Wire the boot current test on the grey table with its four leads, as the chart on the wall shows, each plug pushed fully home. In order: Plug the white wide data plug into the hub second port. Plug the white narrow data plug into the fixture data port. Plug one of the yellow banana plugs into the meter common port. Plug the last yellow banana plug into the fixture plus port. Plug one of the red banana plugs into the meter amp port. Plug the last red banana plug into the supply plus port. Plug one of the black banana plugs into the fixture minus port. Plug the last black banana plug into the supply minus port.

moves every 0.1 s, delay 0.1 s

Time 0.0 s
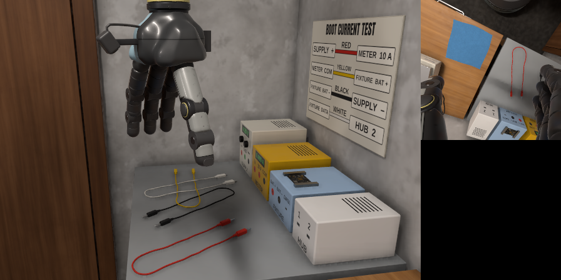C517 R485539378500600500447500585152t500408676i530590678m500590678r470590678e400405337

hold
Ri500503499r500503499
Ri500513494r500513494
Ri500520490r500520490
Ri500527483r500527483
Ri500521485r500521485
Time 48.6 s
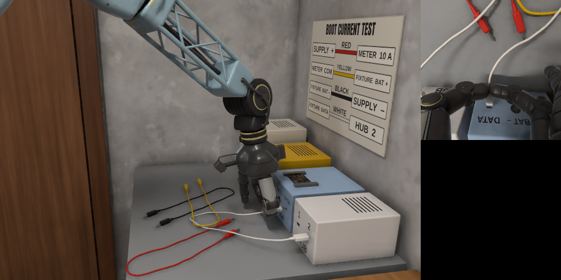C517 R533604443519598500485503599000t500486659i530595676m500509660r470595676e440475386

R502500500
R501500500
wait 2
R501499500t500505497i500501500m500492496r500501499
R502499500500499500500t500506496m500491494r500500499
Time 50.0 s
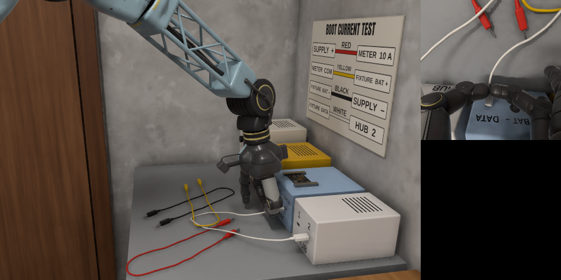C517 R534604443518598500482504598000t500486659i530595676m500509660r470596676e442477386

hold
hold
hold
R506498500t500509494m500487492
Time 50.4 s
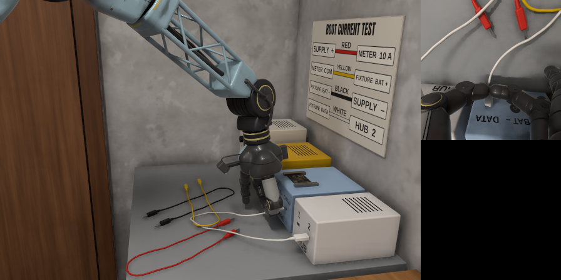C517 R534605443518598500482504598000t500486659i530595677m500508660r470595676e442477386

R505497500t500502499m500497499
Rt500499500m500501500
R504496500
R499488499t500498500m500502500
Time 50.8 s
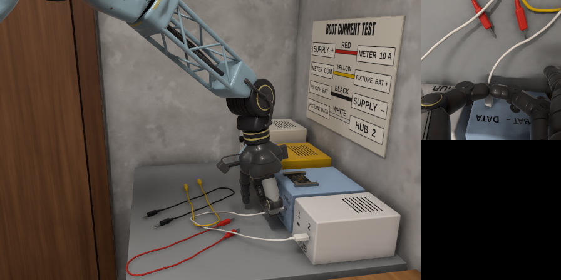C517 R534604443518598500482504598000t500486659i530595677m500508660r470595676e442476386

R493478498
R488469497501500500500t500495500m500504500
R488466497502500500500t500494499i500514493m500508500r500513493
R491470497502500500500i500517491m500508500r500517491
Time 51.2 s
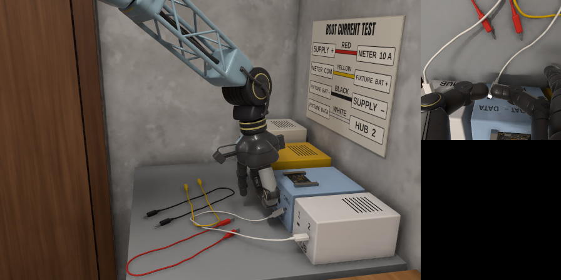C517 R531594443519598501482502598005t500482659i530595676m500511660r470595676e436467382

R493478497502500501500i500516490r500517490
R496489499i500511492r500515490
Ri500510492r500513490
Ri500511491r500509492
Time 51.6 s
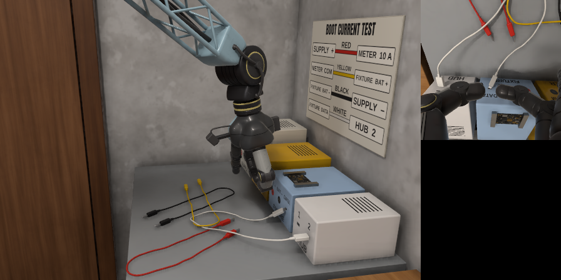C517 R528586442518598503481500598016t500479658i530615665m500518660r470617663e434463380

Rr500505495
Rt500501500r500503498
hold
Ri500501499
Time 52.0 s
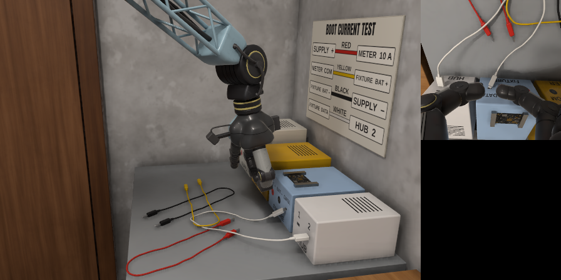C517 R528587442518598503482500598016t500479658i530624658m500518660r470625657e434463380

Rt500499500m500501500
R502507502501498500500t500497500m500503500
R505518505503496500500m500503500
R508529508505495500500
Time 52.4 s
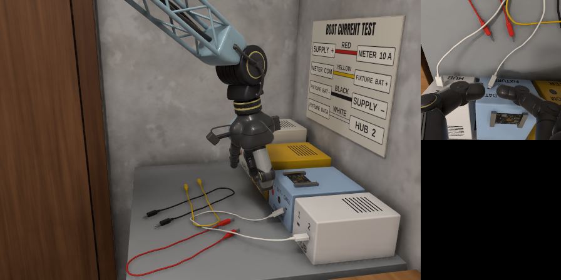C517 R529589443518598505479499598019t500478658i530624657m500520660r470625657e436465379

R508536511506493500500
R506533511505494499500
R505527506503497499500
R504519503502498500500
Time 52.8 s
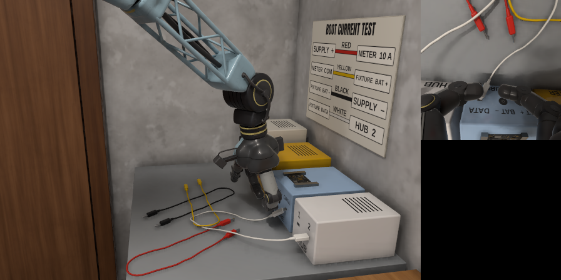C517 R532603447517598512472493596021t500477658i530625657m500521660r470625657e443474379

R504514501
R503512501
R502510501
R502508501
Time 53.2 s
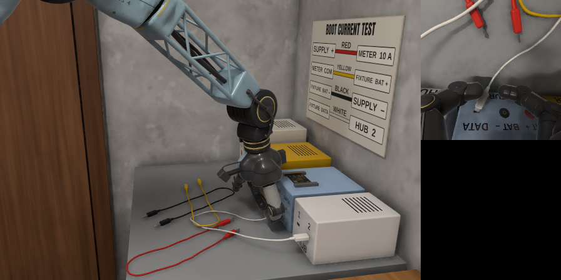C517 R533608447517598514471492595021t500476658i530625657m500521660r470625657e446477379

R501506500
R500503500
R500501500
R501501500
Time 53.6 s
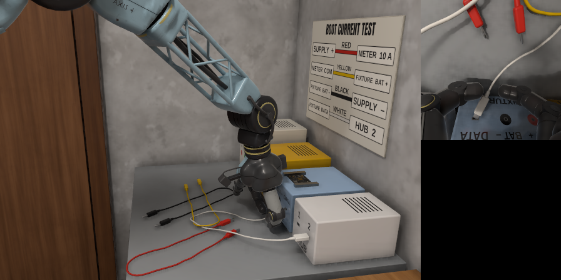C517 R534611448517598514471492595021t500476658i530625657m500521660r470625657e447479379

hold
hold
hold
Rt500504500m500498500
Rt500506500m500495500
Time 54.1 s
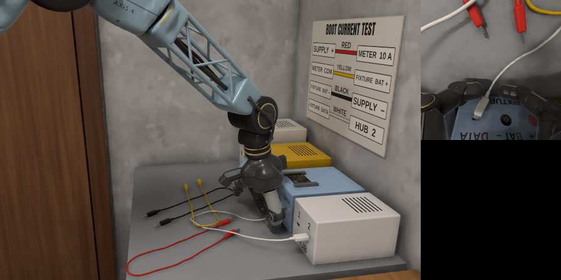C517 R534611448517598514471492595021t500477658i530625657m500521660r470625657e447479379

Rt500506500
Rm500495500
Rt500503500m500495500
Rt500503500m500495500
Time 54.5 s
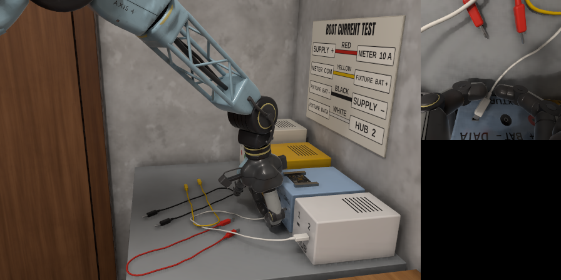C517 R534611448517598514471492595009t500483658i530625657m500515660r470625657e447479379

Rt500504500m500495500
Rt500504500m500495500
Rt500504499m500495500
Rt500505499m500495500
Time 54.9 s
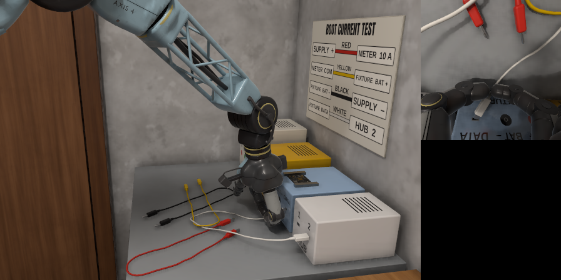C517 R534611448517598514471492595000t500486659i530625657m500510660r470625657e447479379

Rm500495500
R498499499t500505499m500494499
Rt500505499m500495499
Rt500505499
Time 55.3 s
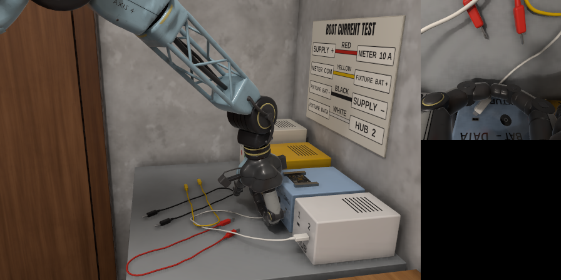C517 R534611448517597514471492595000t500489659i530625657m500508662r470625657e447479379

R499501500t500506499m500495498
Rt500502498m500496497
Rm500498497
hold
Rt500506496i500496504m500491494r500498502
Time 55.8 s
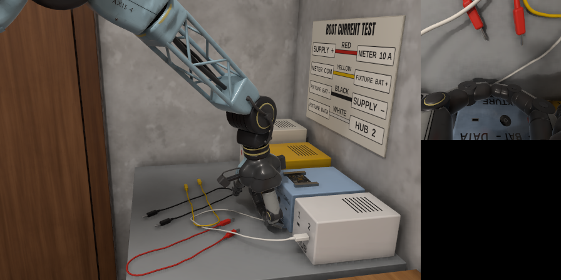C517 R533611448517598514471492595000t500489659i530625657m500509661r470625657e447479379

Rt500509495i500493506m500486492r500493506
R497498500i500493506r500490508
R493496500i500492506m500488493r500491507
R488492501t500507496i500492506m500489493r500492506
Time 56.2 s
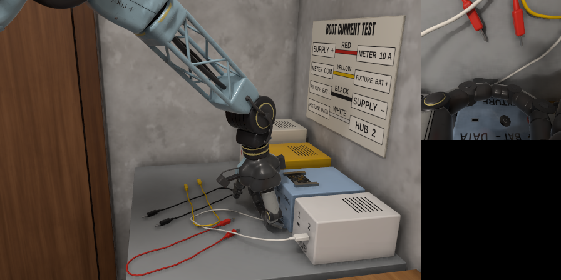C517 R533611448517598514471492595000t500490658i530618663m500508661r470617664e446478379

R485489503i500492506r500492505
R485487507i500492505r500493505
R487487510i500493504r500494504
R492492507i500495503m500488493r500495503
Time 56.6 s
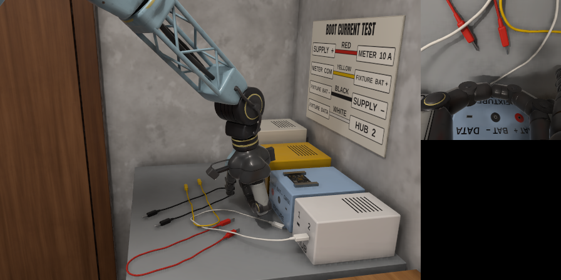C517 R526606450517597514471492595000t500490658i530606671m500508661r470607671e441472380

R497497503i500494503r500498501
Ri500494503r500499501
Rr500498501
Ri500496502r500499500
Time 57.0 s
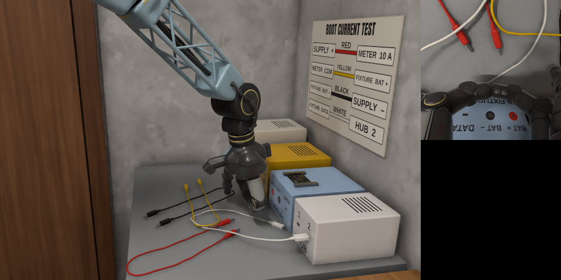C517 R525605451517598514471492595000t500490658i530600674m500508661r470603673e441471380

Rr500502499
Rr500499500
Rr500499500
Rr500501499
Rr500498501
hold
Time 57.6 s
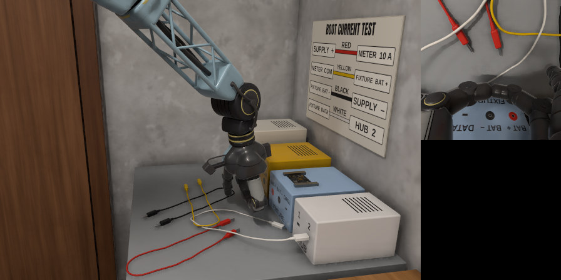C517 R525605451517598514471492595000t500490658i530598675m500508661r470604672e441471380

hold
Rr500498501
hold
Rr500498500
hold
Rr500498500
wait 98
R498500504500506501500t500506496i500501499m500489494r500502500
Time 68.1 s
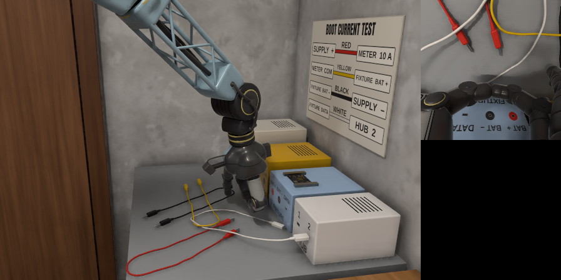C517 R525605451517598514471492595000t500490658i530598675m500508661r470597674e441471380

R496500508499512502500t500500498i500509495m500496496r500509496
R494501511498514503500t500492500i500517490m500507498r500519489
R495502511498514503500t500487501i500521486m500512499
R495502511499515503500i500518487m500511501r500516489
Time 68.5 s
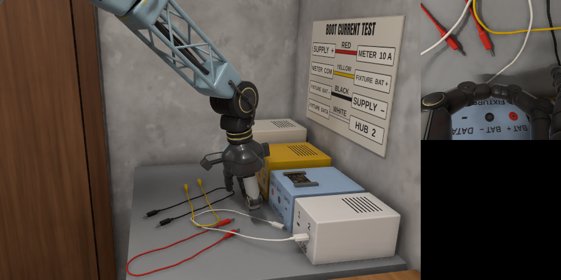C517 R524605454516598510484492598000t500488658i530606670m500509659r470607670e439472386

R494503511499515504500t500493500m500507501r500511491
R495503511499514504500
R496504509499513503500
R498507506
